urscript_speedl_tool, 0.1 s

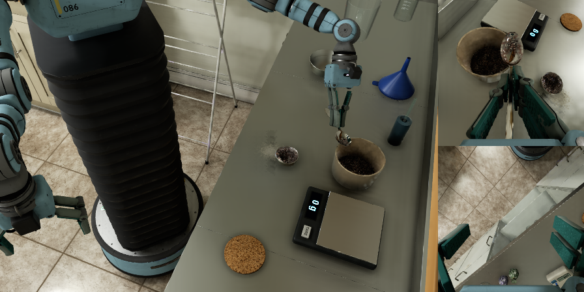R -317 657 331, 0 100 0, 92 0 40, 120. L 310 786 731, -6 75 -66, -99 -13 -6, 5. Camera 915, -1 77 64, 100 1 0

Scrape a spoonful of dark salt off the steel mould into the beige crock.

speedl(in_tool([0.000, 0.000, 0.000, 0.00, 0.00, 0.00]), a=5) # right
rq_move(0) # right
speedl(in_tool([0.041, -0.100, 0.040, 0.50, -0.05, -0.25]), a=5) # left
rq_move(255) # left
